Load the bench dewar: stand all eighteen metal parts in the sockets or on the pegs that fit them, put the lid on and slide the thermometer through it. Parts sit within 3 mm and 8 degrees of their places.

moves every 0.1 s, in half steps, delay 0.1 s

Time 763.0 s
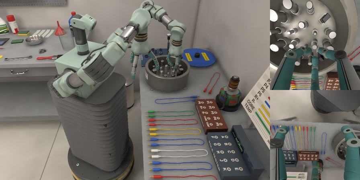C538 R505634464499600500545500589142t500418647i571541647m429541647e464600413 L562679540500600501584500554021t500518646i516491646m484491646e519606595

L496490500
L494480504
L488470515
L483464530e480500527
L471468549
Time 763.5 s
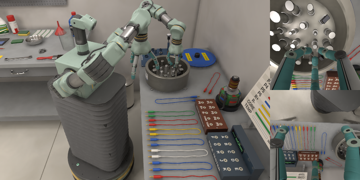C538 R505634464499600500545500589142t500418647i571541647m429541647e464600413 L561677541500600501584499554021t500518646i516491646m484491646e518605595

L464476568t500505500i504497500m496498500
L455486588t500512500i510494500m490494500
L447492602
L444496611
L443496613
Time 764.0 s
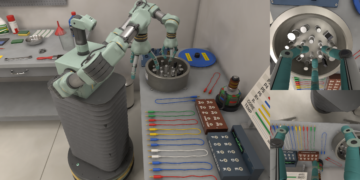C538 R505634464499600500545500589142t500418647i571541647m429541647e464600413 L555674555501600500584499554039t500528646i523487646m476486646e509608609

L443498615
L441498613
L442498611
L442498611e406518557
L445506608
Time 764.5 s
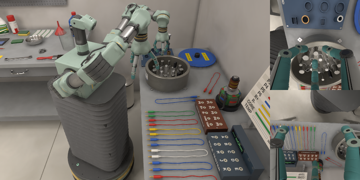C538 R505634464499600500545500589142t500418647i571541647m429541647e464600413 L543674579501600499584500554044t500530646i526485646m474485646e494618627

L447518604
L456540584
L466556564
L479566539
L488568521
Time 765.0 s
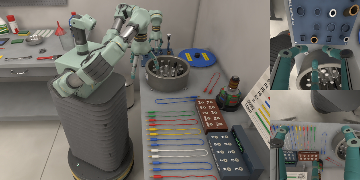C538 R505634464500600500545500589142t500418647i571541647m429541647e464600413 L535680597501600500584500554044t500530646i526485646m474485646e476620635

L493560508
L495550502500500500500
L496536499
L496526499
hold
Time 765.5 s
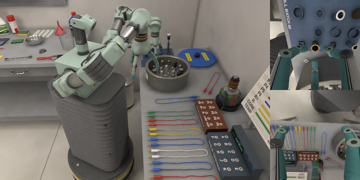C538 R505634464499600500545500589142t500418647i571541647m429541647e464600413 L534692599500600500584500554044t500530646i526485646m474485646e475625637

L498506499
hold
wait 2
L498500499
L500506500
L500514500
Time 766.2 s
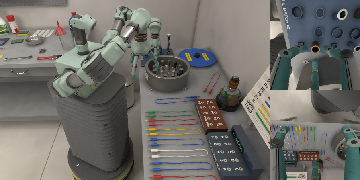C538 R505634464499600500545500589142t500418647i571541647m429541647e464600413 L534693599500600500584500554044t500530646i526485646m474485646e475625637

L498520499
L498524499
L499526497
L499524497
L498522499
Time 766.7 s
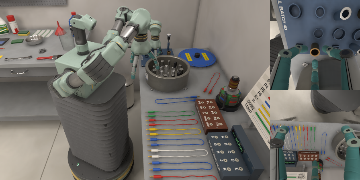C538 R505634464499600500545500589142t500418647i571541647m429541647e464600413 L534698599500600500584500554044t500530646i526485646m474485646e476627638

L498516499
L497512501
L498506499
hold
hold
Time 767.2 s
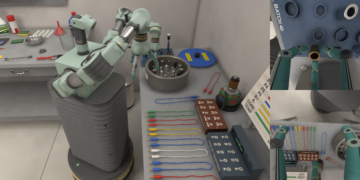C538 R505634464499600500545500589142t500418647i571541647m429541647e464600413 L534702599500600500584500554044t500530646i526485646m474485646e477628638

hold
Lt500492500i493504500m507504500
Lt500489500i490506500m510506500
Lt500495500i496502500m504503500
Lt500495498i493504497m507504497
Lt500490495i485509492m515508492
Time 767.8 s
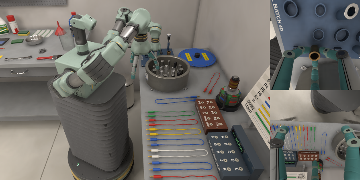C538 R505634464499600500545500589142t500418647i571541647m429541647e464600413 L534702599500600500584500554029t500522646i519489647m480488647e477628638

Lt500483492i477513487m522513487
L496492499t500483492i478512487m522512488
L496482499m521512488
L496466499
L496450500
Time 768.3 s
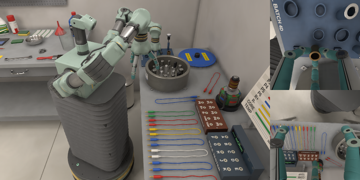C538 R505634464499600500545500589142t500418647i571541647m429541647e464600413 L534701599500600500584500554024t500520645i517490645m482490645e477628638

L496430500
L497410501e489474494
L501394496
L505384487
L511388464
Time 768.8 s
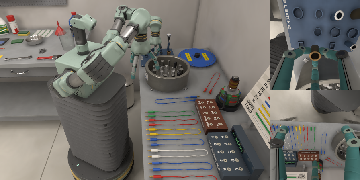C538 R505634464499600500545500589142t500418647i571541647m429541647e464600413 L534688599500600500584500554024t500520645i517490645m482490645e475624637

L520402439
L530430413
L540458397
L548480388
L554490383
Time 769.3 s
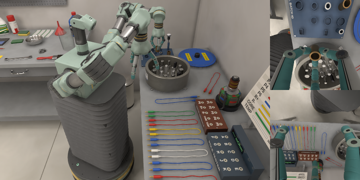C538 R505634464500600500545500589142t500418647i571541647m429541647e464600413 L539671587500600501584500554024t500520645i517490645m482490645e484617631

L554494381
L552494383
L549494384i480513488m520512488
L549494384
L547496389
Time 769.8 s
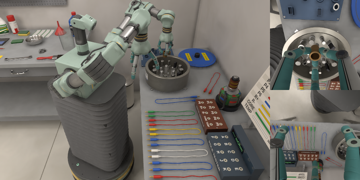C538 R505634464499600500545500589142t500418647i571541647m429541647e464600413 L550670565499600501584500554024t500520645i517490645m482490645e502609616

L545500395
L540508410
L534522425
L526532446
L516540468
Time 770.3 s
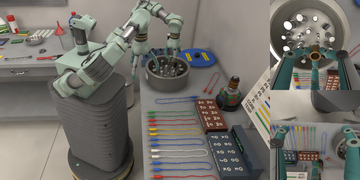C538 R505634464499600500546500589142t500418647i571541647m429541647e464600413 L559671545499600501584500554024t500520645i517490645m482490645e514603598

L506536483
L500530494
L496520499
hold
L496502499
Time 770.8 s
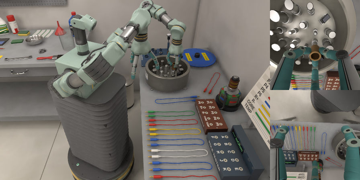C538 R505634464499600500545500589142t500418647i571541647m429541647e464600413 L562679541500600500584500554024t500520645i517490645m482490645e519605595

hold
hold
hold
L498498499
L497502501
L496506499499500497500
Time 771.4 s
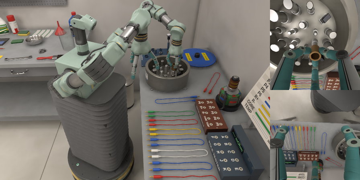C538 R505634464499600500545500589142t500418647i571541647m429541647e464600413 L562679541500600500584500554024t500520645i517490645m482490645e519605595

L496508499
L496508499
L496506499e510514502
L498506499
L498506499
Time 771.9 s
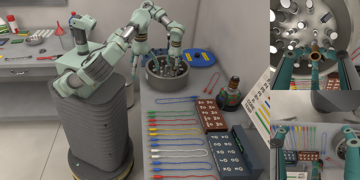C538 R505634464499600500545500589142t500418647i571541647m429541647e464600413 L562682540501600500584499554024t500520645i517490645m482490645e519606596

L497508501
L496510500
L494512500
L496514499
L496516499t500483491i480513488m519512489
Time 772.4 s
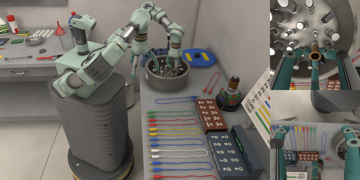C538 R505634464499600500545500589142t500418647i571541647m429541647e464600413 L562684541501600499584499554024t500520645i517490645m483490645e520608596

L498516499
L498514499
L498512499
L497510501
L496508500
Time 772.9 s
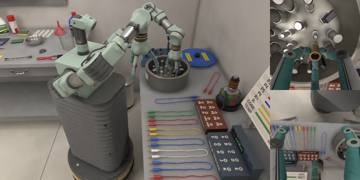C538 R505634464499600500545500589142t500418647i571541647m429541647e464600413 L562688540501600499584499554024t500520645i517490645m482490645e521610596

hold
L496502500
hold
hold
Lt500487494i485511491m515510492
L498498499t500496498i495504498m505503498
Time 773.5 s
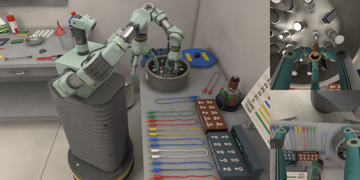C538 R505634464499600500545500589142t500418647i571541647m429541647e464600413 L562689541501600499584499554024t500520645i517490645m482490645e522610597

Lt500501500i501500500m500499500
Lt500502500i502499500m499499500
Lm499499500
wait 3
L496488499
L496480499
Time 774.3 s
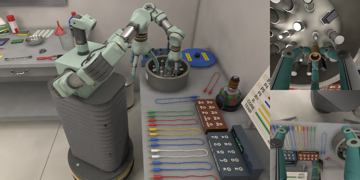C538 R505634464499600500545500589142t500418647i571541647m429541647e464600413 L562689541501600499584499554029t500522645i519489646m480489646e522611596

L496466499
L496452499
L496438505
L494428517i501499500
L488434545t500501500i502499500m499499500
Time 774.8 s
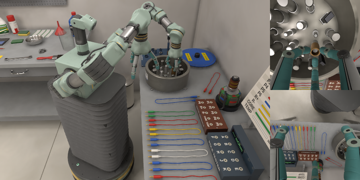C538 R505634464499600500545500589142t500418647i571541647m429541647e464600413 L562683541501600499584499554029t500523645i519489645m480489646e520608596

L479448573t500502501i503498501m498499501
L476468600500504500500t500503501
L473482614500506500500e447532585
L473492620500512500500m499499500
L473494620502514501500
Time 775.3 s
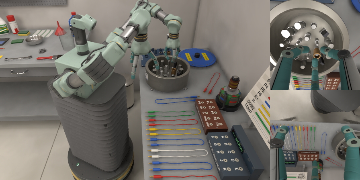C538 R505634464499600500545500589142t500418647i571541647m429541647e464600413 L559674555501600499585499553035t500525646i522487646m478488647e510607607

L472496622502520501500
L470496621504522501500
L470498623504524501500
L470498623504524501500
L469496625502526501500
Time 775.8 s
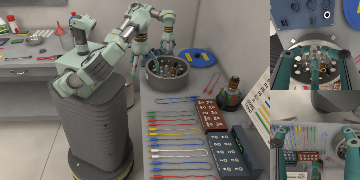C538 R505634464499600500546500589142t500418647i571541647m429541647e464600413 L554673576501600498590500543036t500526646i522487646m478487646e497616624

L469494625502526501500
L467494624504526501500
L468494622504524501500
L468496622504522500500
L468498622502520501500
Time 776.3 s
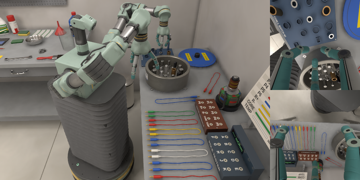C538 R505634464499600500545500589142t500418647i571541647m429541647e464600413 L548673601500600499596500527036t500526646i522487646m478487646e483618632

L466500622502518501500
L467504618502514501500
L470516610
L475532597
L481550574503502499500
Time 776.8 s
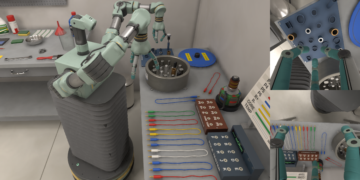C538 R505634464499600500545500589142t500418647i571541647m429541647e464600413 L542674627500600499599500514036t500526646i522487646m478487646e471616634

L488562551
L492566527e500540517
L495562513
L495552502
L496544499
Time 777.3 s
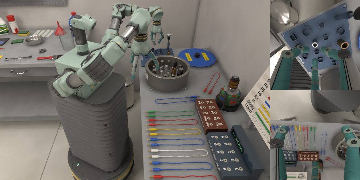C538 R505634464499600500545500589142t500418647i571541647m429541647e464600413 L540686638500600500599500513036t500526646i522487646m478487646e469622637

L497532497
L497522497
L496512499
hold
hold
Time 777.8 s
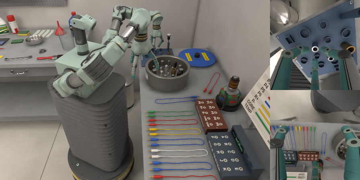C538 R505634464499600500545500589142t500418647i571541647m429541647e464600413 L539693638500600500599500513036t500526646i522487646m478487646e469625638

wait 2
L499500497
L499504497
L501512498
L501518498
L499524497
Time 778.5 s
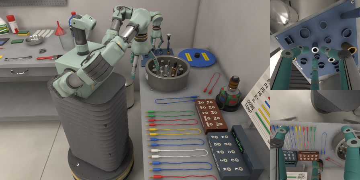C538 R505634464499600500545500589142t500418647i571541647m429541647e464600413 L539694638500600500599500513036t500526646i522487646m478487646e469625638

L499526497
L496524499
L496522499
L496516500
L497512501
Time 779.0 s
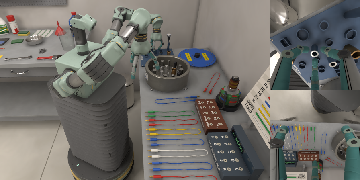C538 R505634464499600500545500589142t500418647i571541647m429541647e464600413 L540700638500600500599500513036t500526646i522487646m478487646e470627639

hold
hold
hold
hold
Lt500493500i493504500m507504500
Lt500499499i498501499m502501499
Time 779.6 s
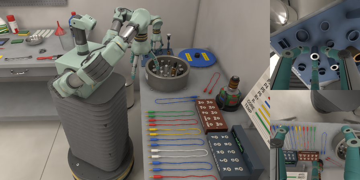C538 R505634464499600500545500589142t500418647i571541647m429541647e464600413 L540702638500600500599500513035t500525646i522487646m478487646e470628639

Lt500492498i490506496m510506496
Lt500496500i496502500m504502500
Lt500498501i499501501m501501501
Lt500501500i499500500m501500500
Lt500493496i490506494m510506494
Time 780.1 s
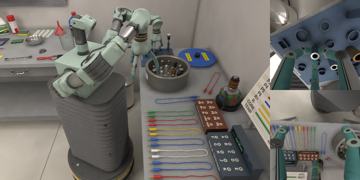C538 R505634464499600500545500589142t500418647i571541647m429541647e464600413 L540702638500600500599500513022t500519646i516491646m483491646e470628639

Lt500486493i482511489m518511489
L496492499t500484492i480511487m520511487
L496482499m519510488
L496464499i481510488
L496446499t500486493
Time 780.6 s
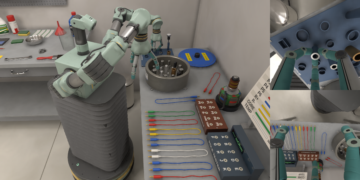C538 R505634464499600500545500589142t500418647i571541647m429541647e464600413 L540701638500600500599500513017t500517645i514492644m486492644e470628639

L496428499e498478493
L499410497
L498396493
L497384484500502500500
L496388464500508500500
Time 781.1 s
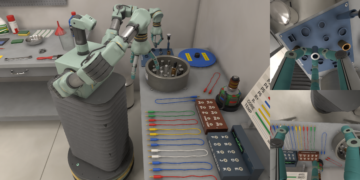C538 R505634464499600500545500589142t500418647i571541647m429541647e464600413 L540686637500600500599500513017t500517645i514492644m486492644e469622637

L498402437500516500500
L498430408500526500500e513470483
L498460389500532500500
L501482377500538500500
L501492375499540502500
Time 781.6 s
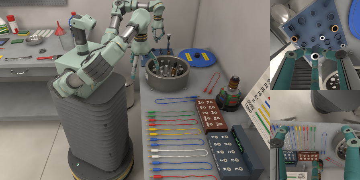C538 R505634464499600500545500589142t500418647i571541647m429541647e464600413 L540670623500600501600500499017t500517645i514492644m486492644e470614633

L501494370498542499500
L499496370498544499500
L498498367498544499500
L499500370498544499500
L501502370498540499500e577506475
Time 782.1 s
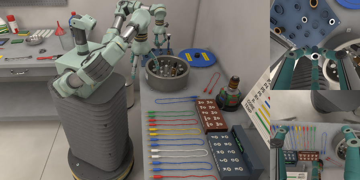C538 R505634464499600500545500589142t500418647i571541647m429541647e464600413 L541670597500600501595500470017t500517645i514492644m486492644e478613631

L500500372498538499500
L498500371498534499500
L498500373497528501500
L498500378497520501500
L497498386
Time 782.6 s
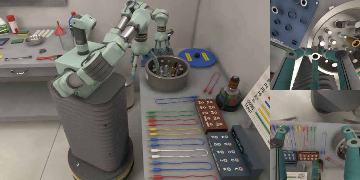C538 R505634464499600500545500589142t500418647i571541647m429541647e464600413 L541671572500600501585500448017t500517645i514492644m486492644e492611624

L498504401498506499500
L496516418
L499530440
L499538461
L499538478
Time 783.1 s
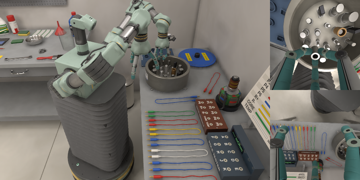C538 R505634464499600500545500589142t500418647i571541647m429541647e464600413 L541674554500600501583501444017t500517645i514492644m486492644e503606613

L500532489
L498520495
L497510497
hold
hold
